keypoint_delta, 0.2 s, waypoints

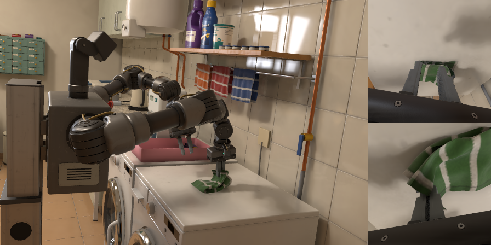R 190 469 1444, 6 98 21, -92 14 -36, 3. L 48 409 1529, 31 90 -31, 91 -19 36, 27. Base. Camera 1375, 2 18 98, 100 -8 0

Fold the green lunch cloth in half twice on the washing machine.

R495492498495501498504500501 L501491508497501498488499494 B500500499
